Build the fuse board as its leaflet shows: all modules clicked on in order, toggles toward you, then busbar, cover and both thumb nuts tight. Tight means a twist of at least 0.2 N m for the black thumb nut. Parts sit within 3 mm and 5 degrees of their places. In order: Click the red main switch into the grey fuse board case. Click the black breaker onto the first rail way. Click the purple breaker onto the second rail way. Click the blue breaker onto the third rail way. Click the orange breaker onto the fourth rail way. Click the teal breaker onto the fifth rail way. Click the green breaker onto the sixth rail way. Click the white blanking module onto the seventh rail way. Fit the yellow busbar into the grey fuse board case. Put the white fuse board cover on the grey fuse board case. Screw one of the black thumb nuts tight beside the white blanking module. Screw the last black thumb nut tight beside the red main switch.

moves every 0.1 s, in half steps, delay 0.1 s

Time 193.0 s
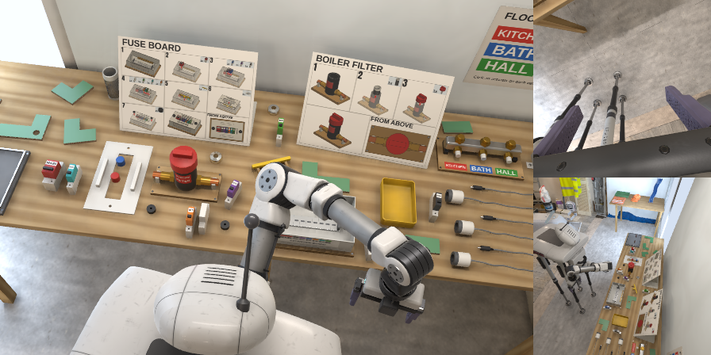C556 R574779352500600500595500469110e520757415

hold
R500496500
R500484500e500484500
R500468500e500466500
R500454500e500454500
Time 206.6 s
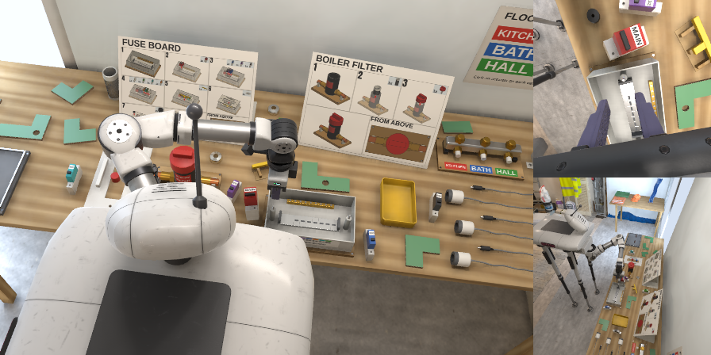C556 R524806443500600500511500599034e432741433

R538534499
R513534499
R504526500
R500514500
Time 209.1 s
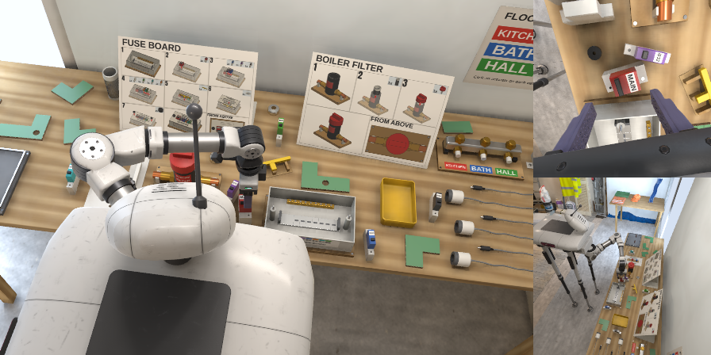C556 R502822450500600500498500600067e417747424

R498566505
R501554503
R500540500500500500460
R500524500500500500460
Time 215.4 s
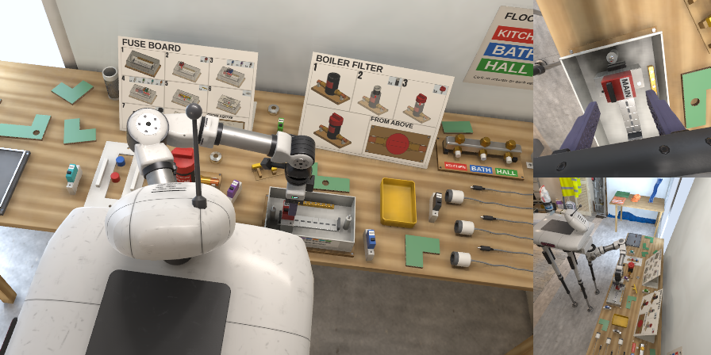C556 R535819444501600500513500599062e445746441

R606484517499504502500
R614496518
R615500517500502500500
R614502518501502498500
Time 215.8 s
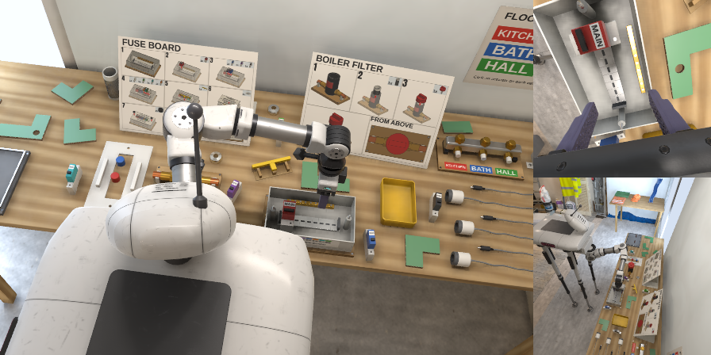C556 R557815447500600499515501599068e465744446

R614502520501504498500
R612502519
R611500517502502501500
R612498515503502499500
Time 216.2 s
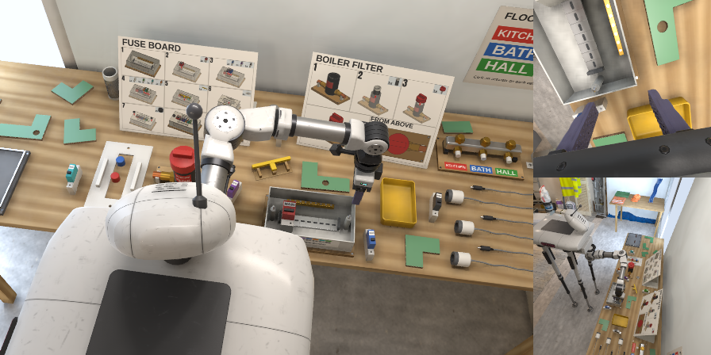C556 R581815451500600499517501599068e488748447

R613498516503504499500
R614500518501504498500
R611502521
R607506521503502499500
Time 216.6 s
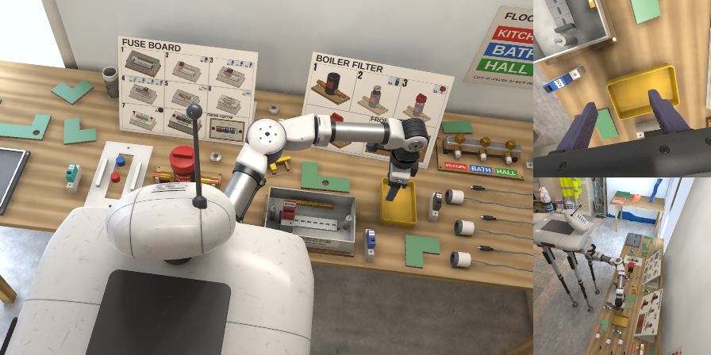C556 R604814454500600499519501598068e512752442

R590504519503502499500
R567502512
R538500508
R515502505
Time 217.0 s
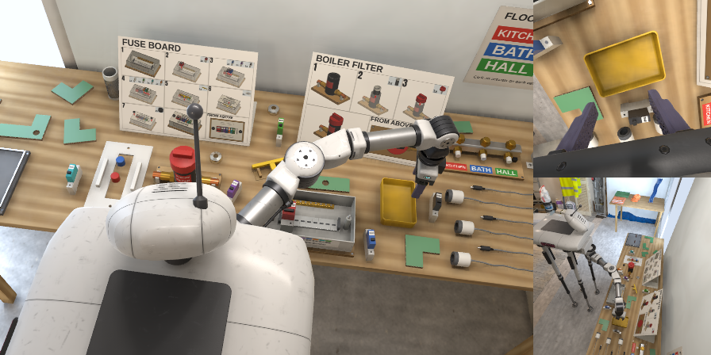C556 R621814456500600499520501598068e533757430

hold
hold
hold
B500497500
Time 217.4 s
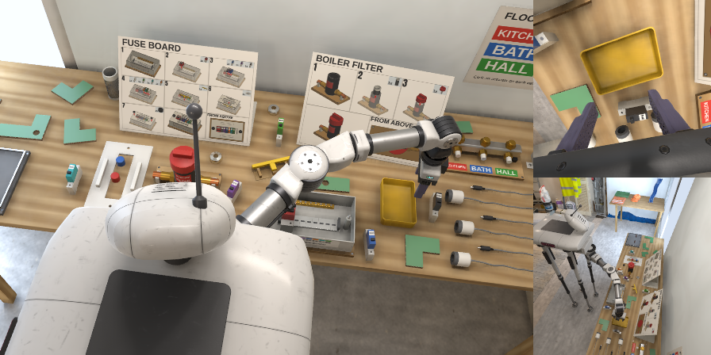C556 R622815457500600500520500598068e536758428

R499500502500502500500 B500490500
B501481500
B502472500
B503467500
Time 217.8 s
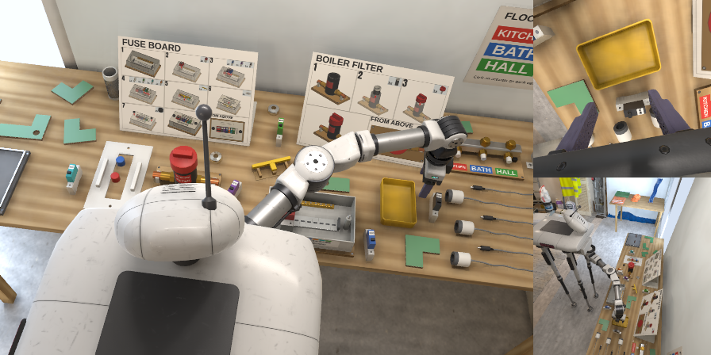C556 R627814457500600500521500598068e539758428

B503466500
B503470501
B502477501
B501487500
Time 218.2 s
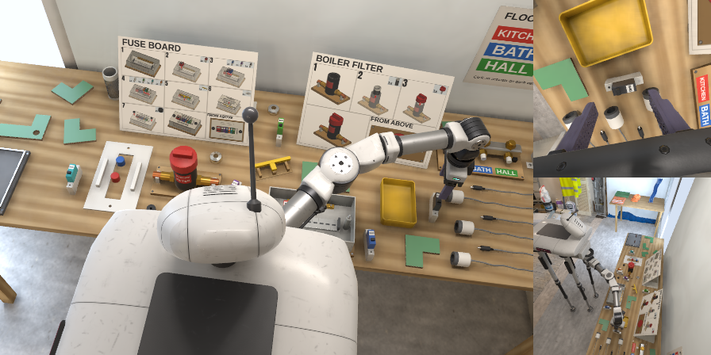C556 R640815456500600500521500598068e553758427

hold
hold
hold
hold
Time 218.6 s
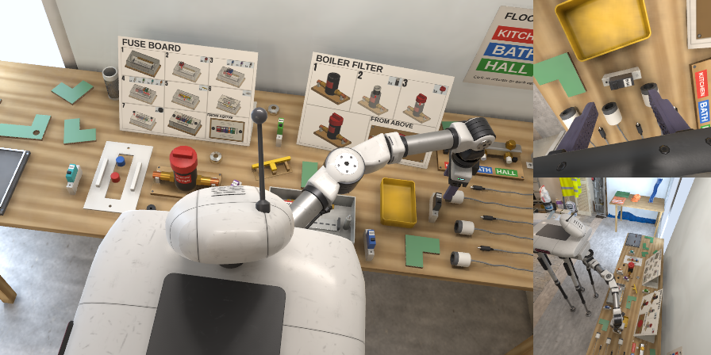C556 R642815456500600500521500598068e556758427

hold
hold
hold
R500518500
R503540499
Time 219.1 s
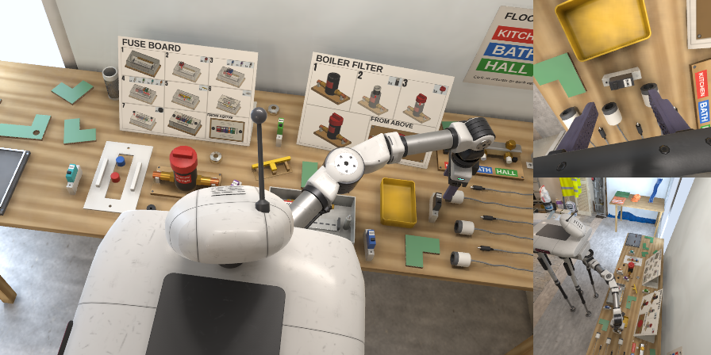C556 R642815456500600500521500598068e556758427

R501562498
R500570500
R500568500
R503558499
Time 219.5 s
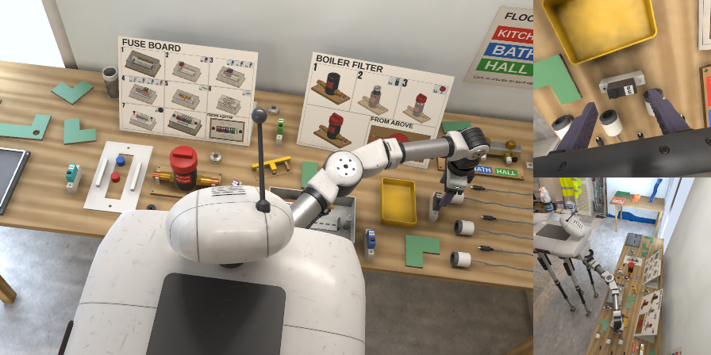C556 R642826456500600500521500598068e556763428

R503546499
R500536500500500500460
R499522502500500500460
R502512501500500500460
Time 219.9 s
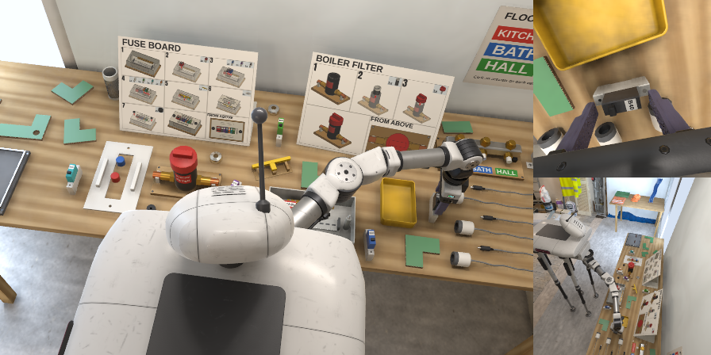C556 R642836456500600500521500598068e557768428

R502504501500500500460
R500502500500500500460
R500502500500500500490
R500502500500500500490
R500502500500500500490
